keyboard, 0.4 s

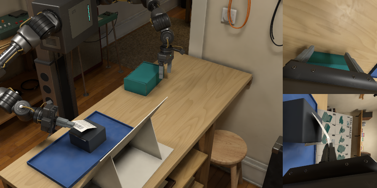R -303 891 1088, 96 21 -21, 24 -96 13, 0. L 117 945 1589, -4 98 -18, -45 -18 -87, 99. Base. Camera 1879, -1 56 83, 100 1 0

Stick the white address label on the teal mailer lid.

R> d49 r19 w55 i4 q12 j5 x1 L> a12 r34 i1 e1 l2 x22
